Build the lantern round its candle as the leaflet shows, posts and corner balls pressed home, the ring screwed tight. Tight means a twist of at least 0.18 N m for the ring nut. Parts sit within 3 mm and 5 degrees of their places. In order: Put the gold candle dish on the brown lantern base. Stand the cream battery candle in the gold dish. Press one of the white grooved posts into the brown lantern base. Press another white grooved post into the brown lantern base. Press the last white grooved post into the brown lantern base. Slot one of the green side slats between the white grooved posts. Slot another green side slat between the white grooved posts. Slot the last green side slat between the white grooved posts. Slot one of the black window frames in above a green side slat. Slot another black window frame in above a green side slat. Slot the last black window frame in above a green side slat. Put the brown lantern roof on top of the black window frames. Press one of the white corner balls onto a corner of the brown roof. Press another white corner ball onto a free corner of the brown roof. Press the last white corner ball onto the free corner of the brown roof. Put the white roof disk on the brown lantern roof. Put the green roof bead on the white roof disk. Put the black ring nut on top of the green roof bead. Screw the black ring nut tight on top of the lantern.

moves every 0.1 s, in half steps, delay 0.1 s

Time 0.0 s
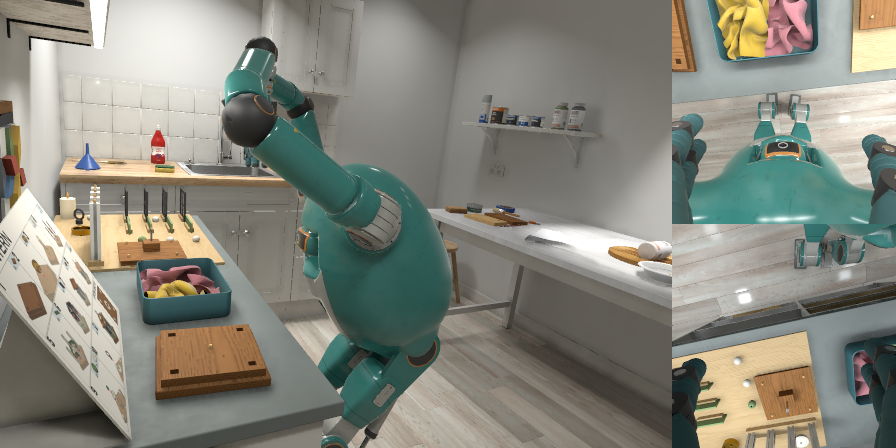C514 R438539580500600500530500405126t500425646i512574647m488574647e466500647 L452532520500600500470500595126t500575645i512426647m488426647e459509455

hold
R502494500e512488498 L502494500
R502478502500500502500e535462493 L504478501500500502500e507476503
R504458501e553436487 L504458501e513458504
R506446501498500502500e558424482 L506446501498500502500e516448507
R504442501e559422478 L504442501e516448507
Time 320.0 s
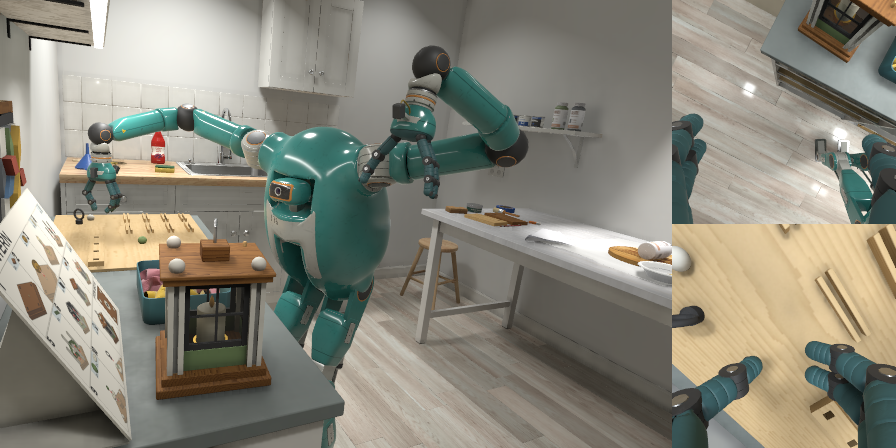C514 R315594611500600500599500488035t500473645i512525646m488525646e367518662 L529531464481595477422500563126t500575645i512426647m488426647e596510512

R486496519
R473492536500498500500
R459490551
R446490568500498500500
R440496577
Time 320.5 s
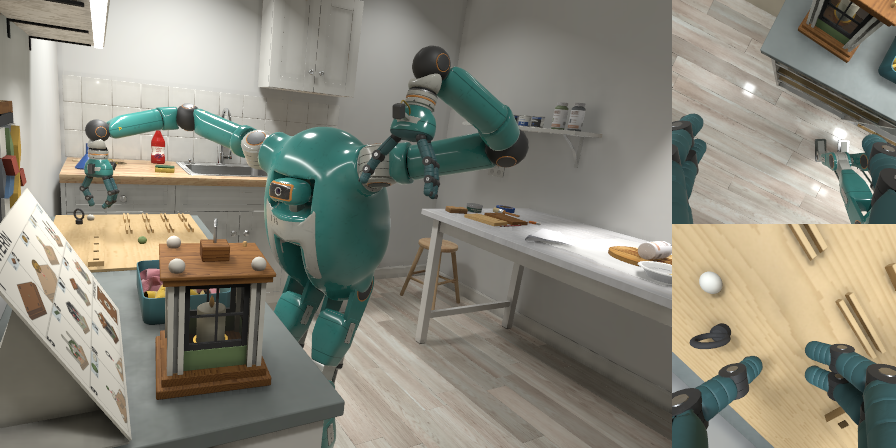C514 R306592623500600500599500489035t500473645i512525646m488525646e367518662 L529531464481595477422500563126t500575645i512426647m488426647e596510512

R442514575500498500500
R448532568
R459538551500498502500
R471538537500498502500
R484532522
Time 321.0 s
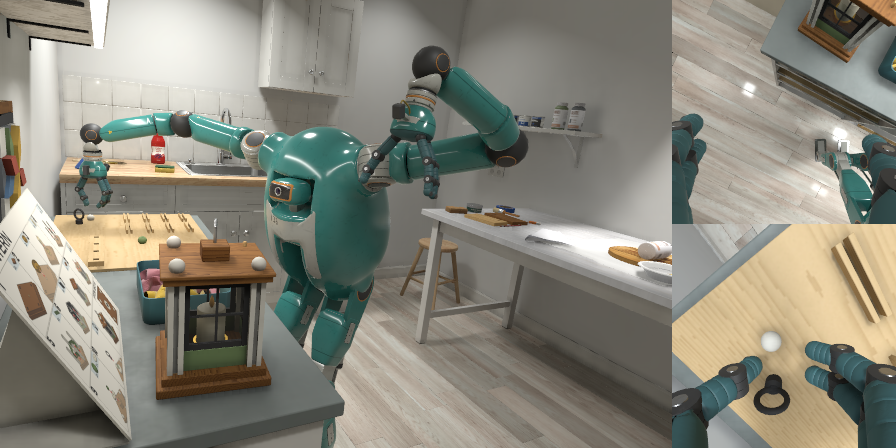C514 R293599639500600499600500491035t500473645i512525646m488525646e364525658 L529531464481595477422500563126t500575645i512426647m488426647e596510512

R494522509
R498510502
hold
hold
hold
R495506495
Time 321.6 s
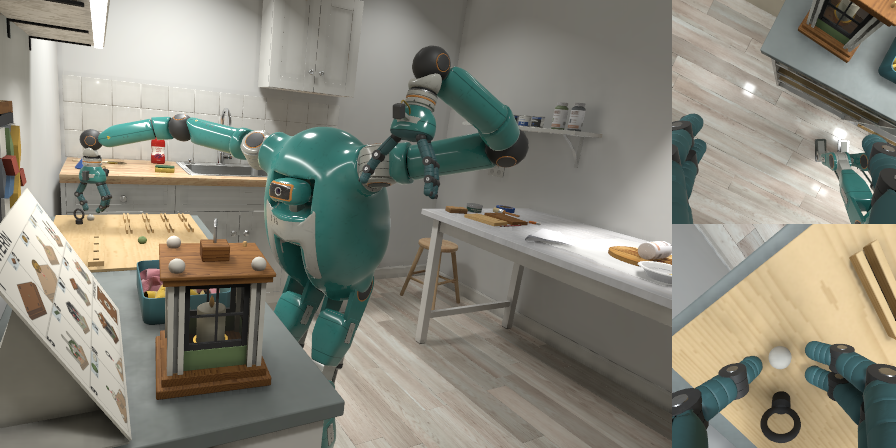C514 R293602640500600500600500491035t500473645i512525646m488525646e364527658 L529531464481595477422500563126t500575645i512426647m488426647e596510512

R492512489
R493524485
R494530489
R497530495
R498522498502500500500
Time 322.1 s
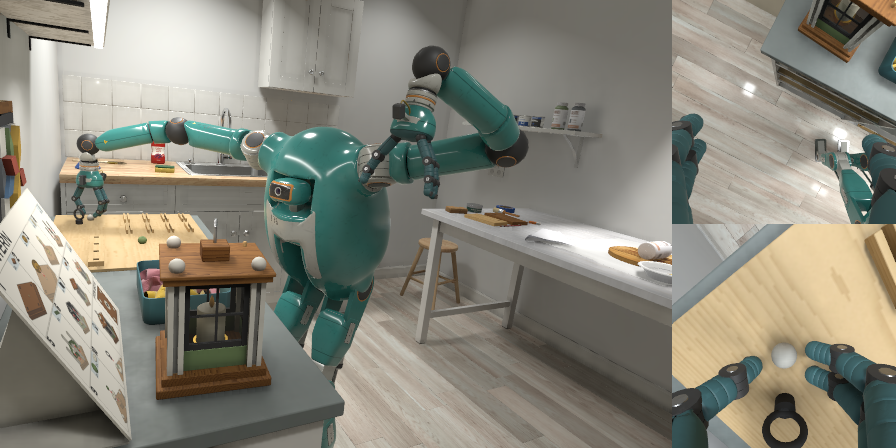C514 R291608637500600500600500491035t500473645i512525646m488525646e362531654 L529531464481595477422500563126t500575645i512426647m488426647e596510512

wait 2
R500504500m500501501
hold
Rt500503501i500497501m500497501
R500502500t500504500i500496500m500496500
R500500500t500505500
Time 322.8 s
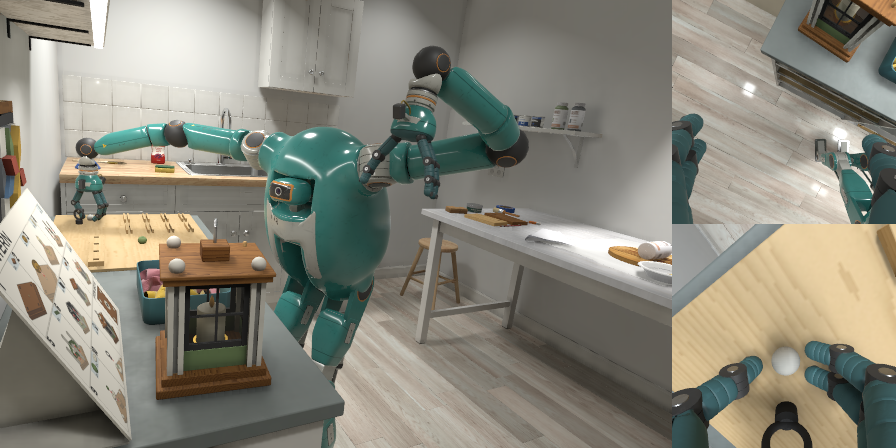C514 R291609637500600500600500491032t500475646i512524647m488524647e361532654 L529531464481595477422500563126t500575645i512426647m488426647e596510512

Rt500506500i500495500m500495500
Rt500505500i500496500m500495500
Rt500505500i500496500m500496500
Rt500505500i500495500m500495500
R500492500t500505500m500495500
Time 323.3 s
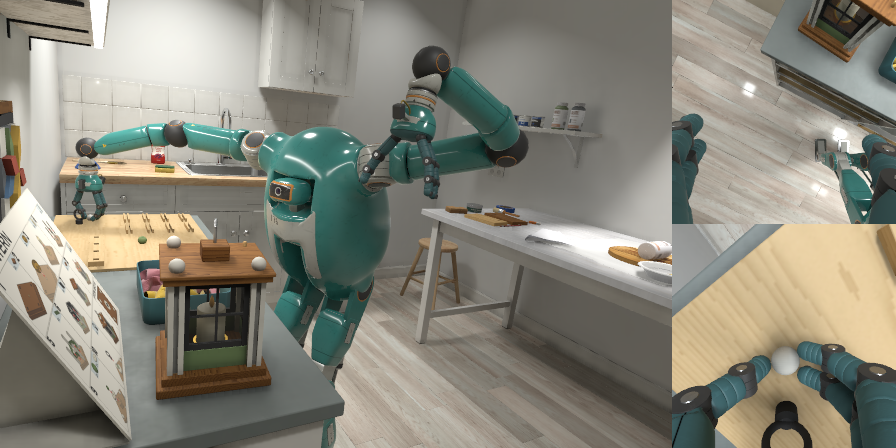C514 R291609637500600500600500491018t500482646i512518647m488517647e361532654 L529531464481595477422500563126t500575645i512426647m488426647e596510512

R500480500t500501500i500501500m500495500
R506462499500498500500i500501500m500495500
R519448492t500502499i500499499m500499500
R545446481498496500500t500507498i500495499m500498499
R571452469500494500500t500509497i500494498m500497498
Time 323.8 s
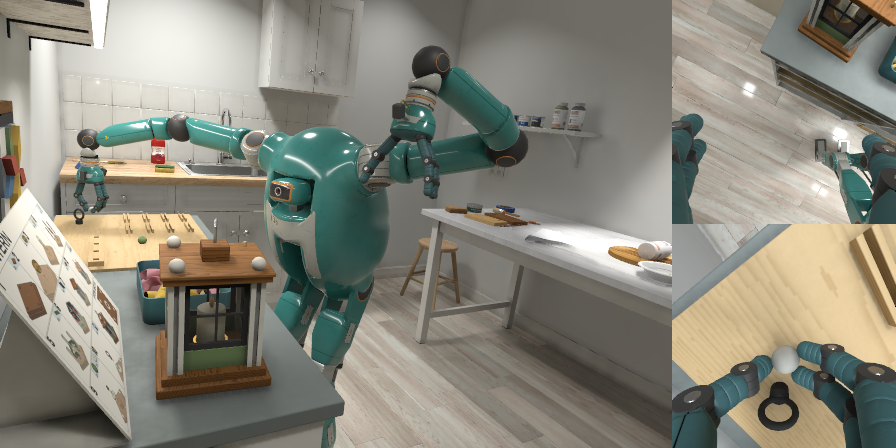C514 R296599635500600500600500493016t500483646i512518647m488514647e365524659 L529531464481595477422500563126t500575645i512426647m488426647e596510512

R590460459500492500500t500509497i500493498m500496498
R596468450500492498500t500508497i500492498m500495498
R594476442500492498500t500509496i500491497m500495498
R591478437500492498500t500510496i500490497m500494498
R589480433498492498500i500489497
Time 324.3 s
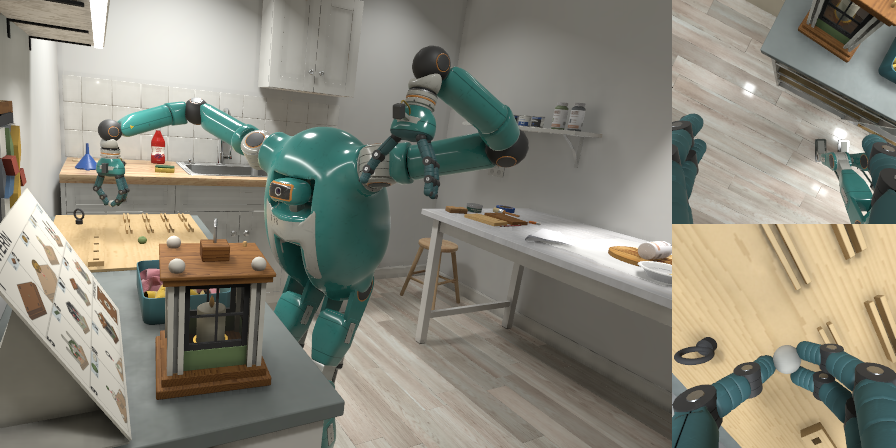C514 R321590621499600501600501500013t500485645i512518647m488513646e374510669 L529531464481595477422500563126t500575645i512426647m488426647e596510512

R586478432498492498500
R586478430500494498500
R584480430500494498500
R583480428500494498500
R581478426500494498500
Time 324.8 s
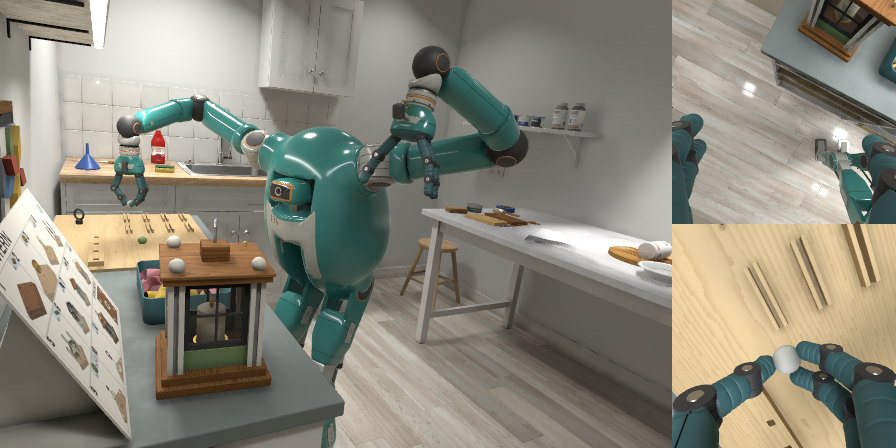C514 R344584602499600500600501507013t500485645i512518647m488512646e374509668 L529531464481595477422500563126t500575645i512426647m488426647e596510512

R579478425500494498500
R578478423500494498500
R580478421500494498500e463526446
R578480421e461524430
R576478421500496500500e463532418
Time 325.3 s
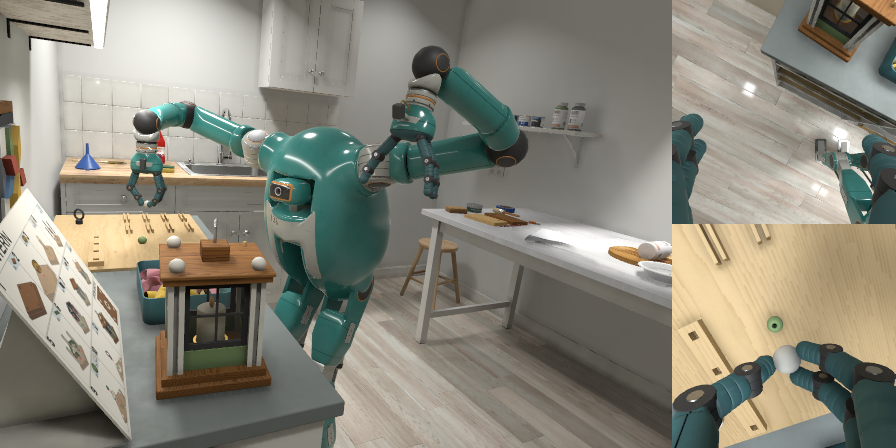C514 R366578581500600500599500511013t500485645i512518647m488512646e364516655 L529531464481595477422500563126t500575645i512426647m488426647e596510512

R574480422500494500500e463536409
R571480418e469530398
R571480416500496498500e478522390
R573480416500496498500
R573478416500496500500
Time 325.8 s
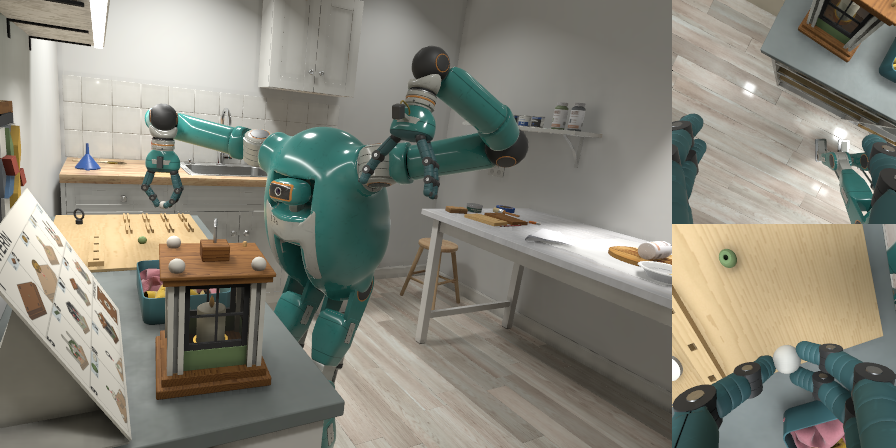C514 R386573558500600500599500516013t500485645i512518647m488512646e357524626 L529531464481595477422500563126t500575645i512426647m488426647e596510512

R568482421500496500500
R563484428500496498500
R551486441500496498500i500489496m500496499
R540488455
R525492471498498500500
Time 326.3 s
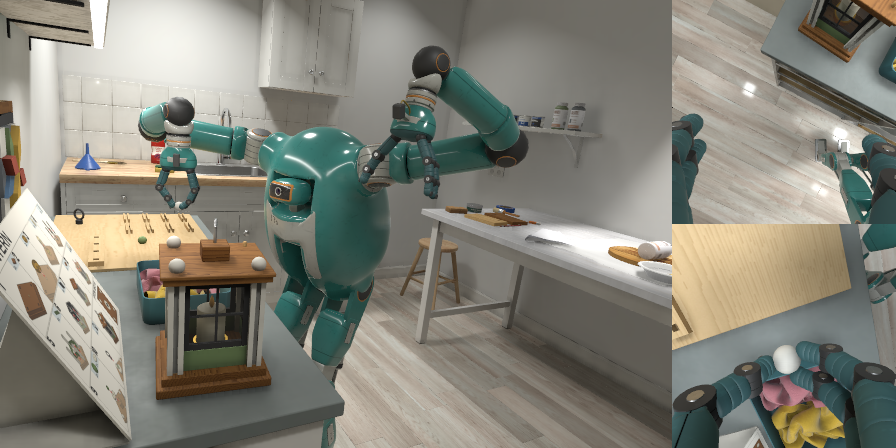C514 R401568540500600501598500519013t500485645i512518647m488512646e361525601 L529531464481595477422500563126t500575645i512426647m488426647e596510512

R515496483
R507498493
hold
hold
hold
B501501500
